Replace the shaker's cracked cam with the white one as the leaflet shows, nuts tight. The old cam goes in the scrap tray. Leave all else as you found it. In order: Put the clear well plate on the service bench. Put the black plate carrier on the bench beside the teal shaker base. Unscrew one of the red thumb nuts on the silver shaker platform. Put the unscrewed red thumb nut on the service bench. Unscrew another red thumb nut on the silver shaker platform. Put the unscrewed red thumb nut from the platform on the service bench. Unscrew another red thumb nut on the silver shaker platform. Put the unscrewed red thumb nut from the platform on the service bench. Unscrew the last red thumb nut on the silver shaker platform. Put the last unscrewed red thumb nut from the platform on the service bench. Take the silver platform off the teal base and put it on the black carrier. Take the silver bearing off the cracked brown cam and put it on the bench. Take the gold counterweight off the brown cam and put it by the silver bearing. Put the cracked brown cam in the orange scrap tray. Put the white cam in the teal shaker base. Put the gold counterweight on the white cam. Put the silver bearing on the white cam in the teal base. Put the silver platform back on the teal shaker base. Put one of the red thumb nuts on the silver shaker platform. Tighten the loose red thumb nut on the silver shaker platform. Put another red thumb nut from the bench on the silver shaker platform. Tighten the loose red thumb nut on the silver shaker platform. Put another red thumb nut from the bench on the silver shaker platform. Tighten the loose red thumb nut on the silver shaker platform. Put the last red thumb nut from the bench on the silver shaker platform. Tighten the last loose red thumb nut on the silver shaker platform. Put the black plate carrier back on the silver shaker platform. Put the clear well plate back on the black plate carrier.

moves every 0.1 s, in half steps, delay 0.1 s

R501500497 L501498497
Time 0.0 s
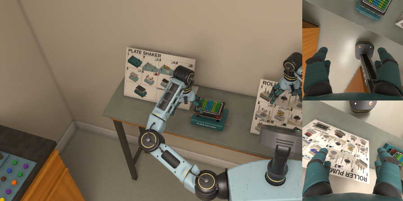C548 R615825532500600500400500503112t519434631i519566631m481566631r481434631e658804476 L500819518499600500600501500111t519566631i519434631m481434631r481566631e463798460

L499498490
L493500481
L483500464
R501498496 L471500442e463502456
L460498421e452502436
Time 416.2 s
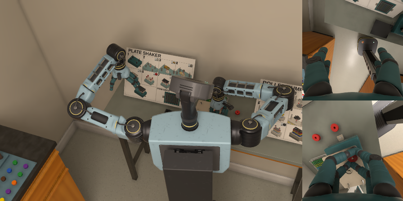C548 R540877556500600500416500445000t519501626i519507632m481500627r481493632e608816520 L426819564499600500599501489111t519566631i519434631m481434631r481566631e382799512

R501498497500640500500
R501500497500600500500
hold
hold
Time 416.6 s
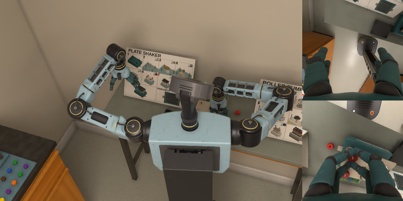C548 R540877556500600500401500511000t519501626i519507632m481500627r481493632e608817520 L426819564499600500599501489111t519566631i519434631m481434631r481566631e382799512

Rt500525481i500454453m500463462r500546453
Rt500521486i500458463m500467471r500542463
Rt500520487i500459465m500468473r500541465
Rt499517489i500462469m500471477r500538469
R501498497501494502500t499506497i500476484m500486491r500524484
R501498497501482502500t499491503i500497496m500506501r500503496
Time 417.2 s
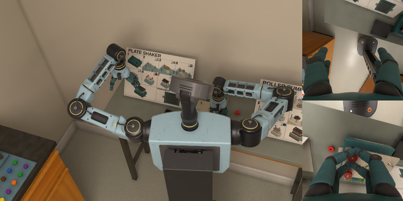C548 R540877556500600500402500518000t519501627i519508632m481500627r481492632e608818520 L426819564499600500599501489111t519566631i519434631m481434631r481566631e382799512

R501498497500466500500t500486505i500505499m500513504r500495499
R501500497500436500500t500487504i500505499r500495499
R501500497500402500500m500510503
R501500497500374500500e501488502
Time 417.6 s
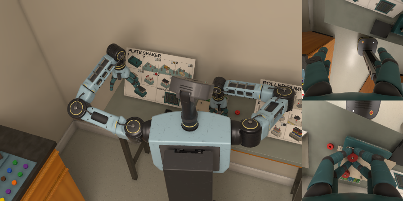C548 R540877556499600500400499494008t519488631i519512631m481510631r481488631e608817520 L426819564499600500599501489111t519566631i519434631m481434631r481566631e382799512

R502498499500360500500m500502500
R502498499500354500500
R501500497500354500500
R501500497500354500500
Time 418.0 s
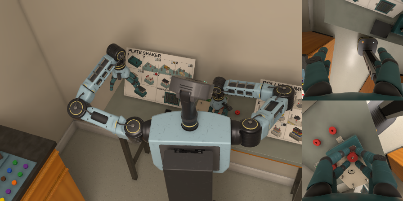C548 R540877556499600499428499431011t519486631i519514631m481514631r481487631e608816520 L426819564499600500599501489111t519566631i519434631m481434631r481566631e382799512

R501500497501354502500e499486503
R501498497501354502500
R501498497501354502500
R501498497502354499500
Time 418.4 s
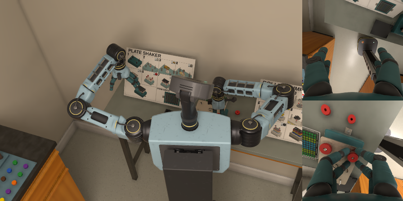C548 R540878555500600499505499400012t519486631i519514631m481514631r481486631e608814520 L426819564499600500599501489111t519566631i519434631m481434631r481566631e382799512

R501500497502354499500
R501500497500354500500
R502500499500354500500
R502498499500354500500e499486503
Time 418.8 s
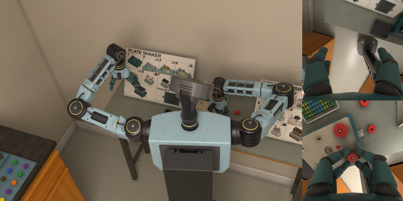C548 R541877555501600499579499439012t519486631i519514631m481513631r481486631e608813521 L426819564499600500599501489111t519566631i519434631m481434631r481566631e382799512

R504498498501354502500
R503498496501354502500
R503500496500354500500
R501500497500354500500
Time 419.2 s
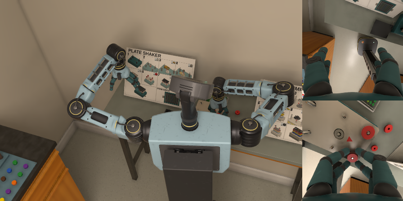C548 R542877555501600500595500530012t519486631i519514631m481513631r481486631e608811521 L426819564499600500599501489111t519566631i519434631m481434631r481566631e382799512

R499498498500354500500
R501498497500354500500
R501498497500354500500e497488504
R501500497500354500500
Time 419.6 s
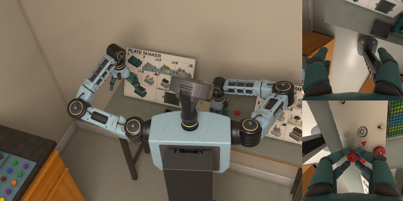C548 R542877556501600501539499592012t519486631i519514631m481513631r481486631e608810521 L426819564499600500599501489111t519566631i519434631m481434631r481566631e382799512

R501500497500354500500
R502500499500354500500
R502500499500354500500
R502498499500378500500
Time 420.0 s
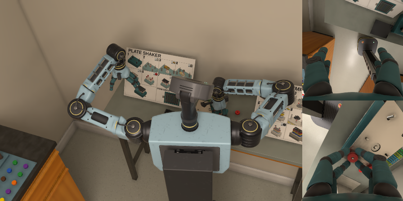C548 R541877556500600501466499594012t519486631i519514631m481513631r481486631e608809521 L426819564499600500599501489111t519566631i519434631m481434631r481566631e382800512

R501498497500424500500
hold
hold
hold
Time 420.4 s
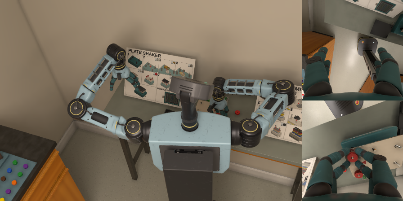C548 R541877556500600501422499563012t519486631i519514631m481513631r481486631e608809521 L426819564499600500599501489111t519566631i519434631m481434631r481566631e382800512

hold
Rt500505500i500495500m500495500r500505500
hold
R501500497500502500500t500505500i500495500
Rt500505500i500495500m500495500r500505500
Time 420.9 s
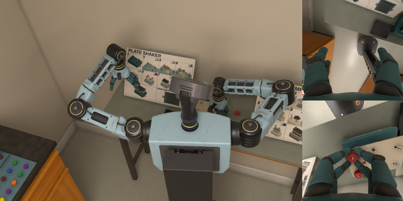C548 R541877556500600501422499563005t519490631i519511631m481511631r481489631e608809521 L426819564499600500599501489111t519566631i519434631m481434631r481566631e382800512

R501500497500504500500t500505500i500495500m500495500r500505500
R501500497500506500500t500502500i500498500m500497500r500503500
R501500497500520500500t500513494i500481490m500481490r500519490
R501500497500538500500t500523485i500466476m500467476r500533476e500498500
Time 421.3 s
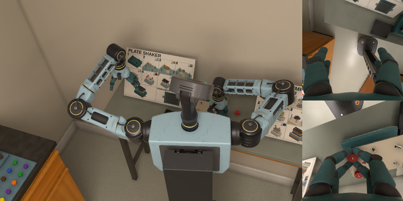C548 R541877556500600501423499564000t519493632i519507632m481507632r481493632e607809521 L426819564499600500599501489111t519566631i519434631m481434631r481566631e382800512

R501500497500576500500t500529479i500459465m500460465r500540465
R501498497500610500500t499529479i500458463m500461465r500538465
R501498497500634500500t499528480e502504499
R501498497500644500500t499530476i500456457m500459459r500541459
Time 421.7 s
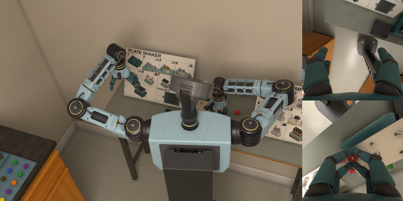C548 R541878556500600500461500592000t519496630i519505631m481504630r481497630e607809521 L426819564499600500599501489111t519566631i519434631m481434631r481566631e382799511

R501498497500646500500t500533472i500454450m500456452r500543452
R501498497500648500500t500534470i500453446m500455448r500544449
R501498497502648499500t500534471i500453447m500456449r500543450e500504500
R501498497502648499500
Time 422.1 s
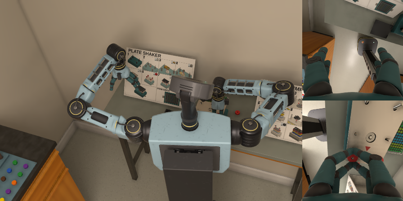C548 R542878556501600500544500590000t519497629i519505631m481503630r481498629e608811521 L426819564499600500599501489111t519566631i519434631m481434631r481566631e382799512

R502498499502648499500
R502498499500648500500
R502498499500648500500e500504500
R501498497500648500500
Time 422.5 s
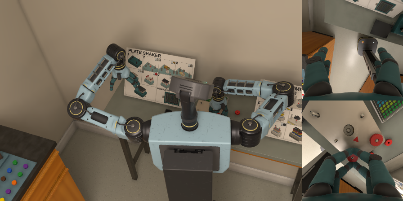C548 R542878555501600500594499535000t519497629i519505631m481504630r481497629e608812521 L426819564499600500599501489111t519566631i519434631m481434631r481566631e382799512

R501500497502648499500
R502500499502646499500r500542451
R502500499500646500500m500454447r500542452
R502500499500648500500m500454447r500541453e500504500
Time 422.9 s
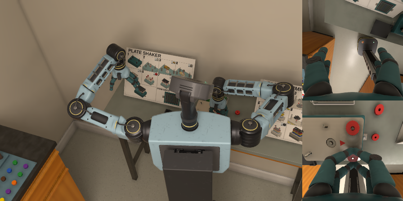C548 R541878555500600499582499442000t519497629i519505631m481505631r481500628e608813520 L426819564499600500599501489111t519566631i519434631m481434631r481566631e382799512

R501500497500648500500
R503500496500648500500
R503500496500648500500
R503500496500648500500m500453446
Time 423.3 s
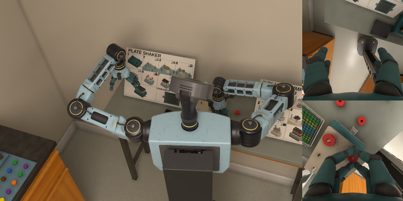C548 R540878555500600499519499402000t519497629i519505631m481506631r481499628e608814520 L426819564499600500599501489111t519566631i519434631m481434631r481566631e382799512

R501498497500648500500
R501498497500646500500m500453445
R501498497500646500500e496504502
R501498497500648500500
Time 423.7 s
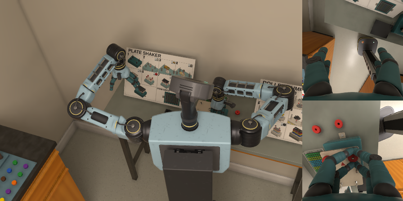C548 R540878556499600500430499429000t519497629i519505631m481506632r481500628e608816520 L426819564499600500599501489111t519566631i519434631m481434631r481566631e382799512

R501500497500648500500
R501500497500640500500
R501498497500600500500
hold
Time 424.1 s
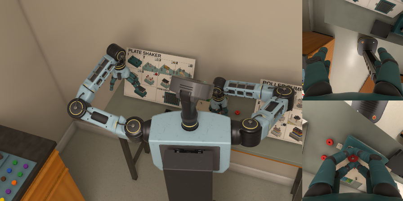C548 R541878556500600500400500496000t519497629i519505631m481507632r481500628e608817520 L426819564499600500599501489111t519566631i519434631m481434631r481566631e382799512

hold
Rt499530476i500456455m500454453r500538461
Rt499526482i500460465m500458463r500534470
Rt499525483i500461467m500459465r500533472
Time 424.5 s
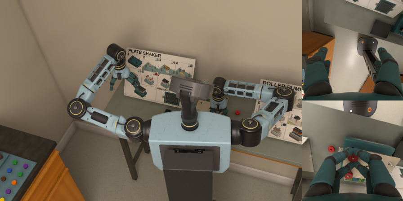C548 R541878556500600500402500519000t519497629i519505631m481507632r481500628e608818519 L426819564499600500599501489111t519566631i519434631m481434631r481566631e382799512

R499500498500498500500t499523485i500463471m500462469r500530476
R499500498500494500500t499511493i500478486m500477484r500515490
R501500497500484500500t500496500i500499498m500498496r500495501
R501498497500466500500t500490501i500508500m500506499r500487503
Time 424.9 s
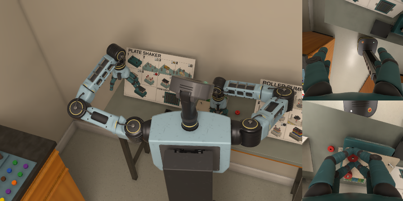C548 R540878556500600500401500517000t519495630i519506631m481508632r481499628e608818520 L426819564499600500599501489111t519566631i519434631m481434631r481566631e382799512

R501498497500436500500
R501498497500400500500i500507501
R501500497500374500500t500498501r500495501e501488502
R501500497500360500500r500498500
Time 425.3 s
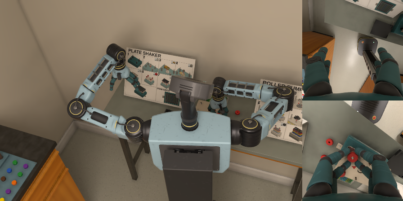C548 R540878556500600500403500476010t519486631i519513631m481513631r481487631e608817520 L426819564499600500599501489111t519566631i519434631m481434631r481566631e382799512

R501500497500356500500
R501500497500354500500
R501498497500354500500
R502498499500354500500e501488502
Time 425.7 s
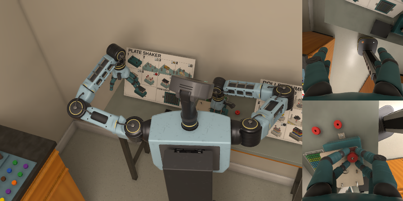C548 R540878555500600499463499407011t519486631i519514631m481514631r481486631e608815520 L426819564499600500599501489111t519566631i519434631m481434631r481566631e382799511

R502498499500354500500
R501498497500354500500
R501500497500354500500
R501500497501354502500
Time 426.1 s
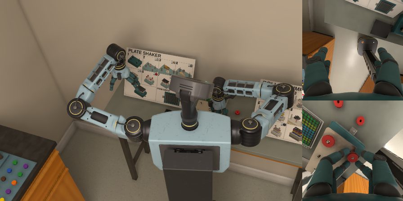C548 R541878555500600499537499407011t519486631i519514631m481514631r481486631e608814520 L426819564499600500599501489111t519566631i519434631m481434631r481566631e382798511

R501500497501354502500e497488504
R501498497500354500500
R501498497500354500500
R502498499500354500500
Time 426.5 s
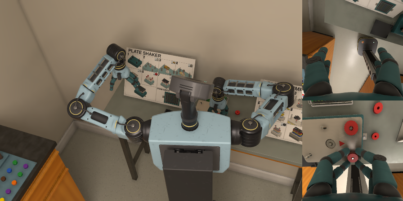C548 R541878555501600499594499467011t519486631i519514631m481514631r481486631e608812521 L426819564499600500599501489111t519566631i519434631m481434631r481566631e382799512

R502500499500354500500
R501500497500354500500
R501498497501354502500
R501498497501354502500e502490499
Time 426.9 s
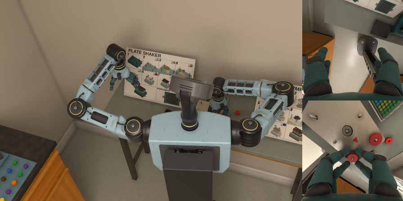C548 R542878556501600500581499559011t519486631i519514631m481514631r481486631e607811521 L426819564499600500599501489111t519566631i519434631m481434631r481566631e382799512

R504498498500354500500
R503500496500354500500
R501500497500354500500
R501500497500354500500
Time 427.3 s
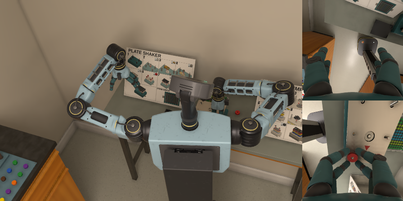C548 R542878556500600501519499598011t519486631i519514631m481514631r481486631e608810521 L426819564499600500599501489111t519566631i519434631m481434631r481566631e382799511

R501500497500354500500
R501500497500354500500e497490504
R501498497500378500500
R502498499500424500500
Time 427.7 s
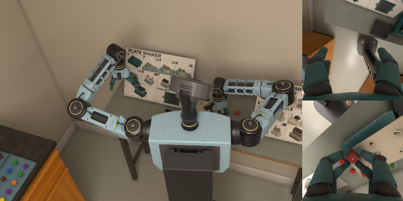C548 R541878556500600501438499579011t519486631i519514631m481514631r481486631e608809521 L426819564499600500599501489111t519566631i519434631m481434631r481566631e382799511

hold
hold
hold
hold
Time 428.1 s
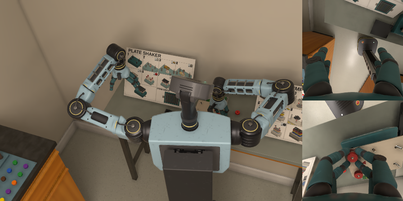C548 R541878557500600501422499563011t519486631i519514631m481514631r481486631e607808521 L426819564499600500599501489111t519566631i519434631m481434631r481566631e382799512

Rt500505500i500495500m500495500r500504500
hold
R501500497500502500500t500506500i500495500m500495500r500504500
Rt500506500i500495500m500495500r500504500
R501500497500504500500i500495500m500495500r500504500
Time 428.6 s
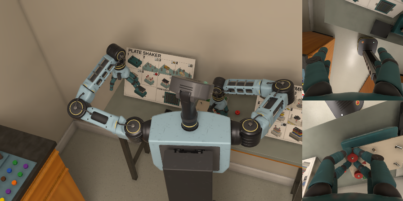C548 R541878557500600500423499563000t519493631i519509631m481508631r481490631e607808521 L426819564499600500599501489111t519566631i519434631m481434631r481566631e382799512

R501498497500506500500r500504501
R501498497500520500500r500505500
R502498499500538500500t500510495i500486493m500487493r500512494
R502500499500576500500t500522487i500469480m500469480r500529481
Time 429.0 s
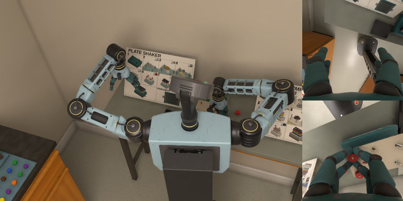C548 R541878557500600500429500571000t519494632i519507632m481506632r481493632e607808521 L426819564499600500599501489111t519566631i519434631m481434631r481566631e382799512

R501500497500610500500t500532476i500457460m500457461r500541462
R501498497500634500500t499534472i500454452m500455453r500544455
R501498497500644500500t499534470i500454447m500455448r500544450e500502500
R501498497502646499500
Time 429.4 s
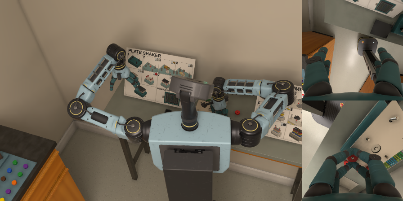C548 R541878556500600500481500598000t519499629i519504631m481503630r481497630e607810521 L426819564499600500599501489111t519566631i519434631m481434631r481566631e382799512

R501498497502648499500t499533471
R501498497502648499500i500453446
R502498499500648500500t499532472
R502498499500648500500i500453445m500455447
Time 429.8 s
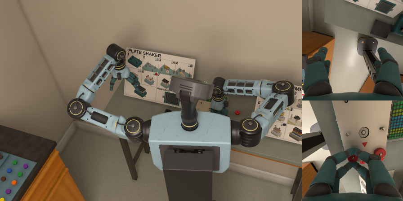C548 R542878556501600500562499578000t519499629i519505631m481503630r481496630e607810521 L426819564499600500599501489111t519566631i519434631m481434631r481566631e382799512

R502498499500648500500e500504500
R501498497502648499500
R501498497502646499500
R501498497502646499500
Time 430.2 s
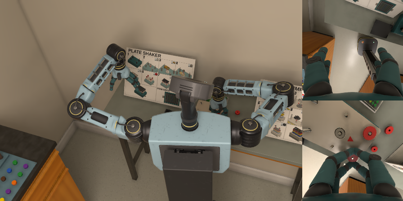C548 R542878555501600499600499503000t519499629i519506632m481502630r481497629e608812521 L426819564499600500599501489111t519566631i519434631m481434631r481566631e382799512

R502498499500648500500i500452444r500543451
R502498499500648500500e500504500
R501498497500648500500
R501498497500648500500
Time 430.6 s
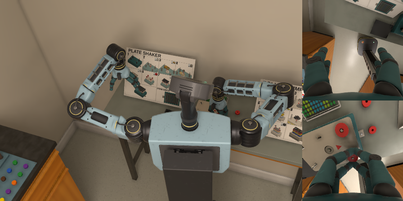C548 R541878555500600499567499426000t519499629i519507632m481503631r481497629e608813521 L426819564499600500599501489111t519566631i519434631m481434631r481566631e382799512

R503500496500648500500
R503500496500648500500
R501500497500646500500m500454446
R502498499500646500500r500542452e498502501
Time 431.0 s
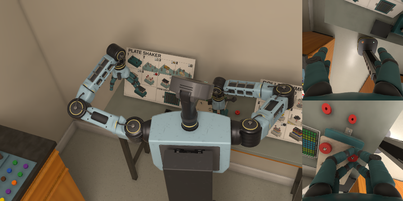C548 R540878555499600499487499401000t519499629i519507632m481504631r481498629e608815520 L426819564499600500599501489111t519566631i519434631m481434631r481566631e382799512

R503500501500648500500t499529474i500453445
R502500499500648500500t499529475m500453445
R501502497500648500500r500539456
R501502497500648500500
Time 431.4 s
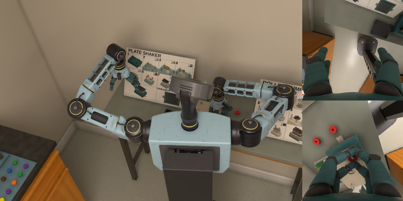C548 R540877556499600500411499455000t519502627i519505632m481505631r481501627e608816520 L426819564499600500599501489111t519566631i519434631m481434631r481566631e382799512

R504502498500640500500
R504502500500600500500i500452444
R505502497500554500500
hold
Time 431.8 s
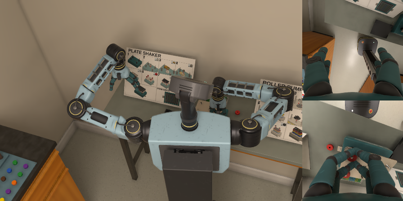C548 R540877557500600501401500515000t519502627i519506632m481505632r481501627e608818520 L425819564499600500599501489111t519566631i519434631m481434631r481566631e382799512

hold
Ri500451443m500452444
hold
Rt499526479i500453450m500454451r500536463
Rt499509492i500470476m500471476r500519485
Rt499487502i500500495m500500495r500491501
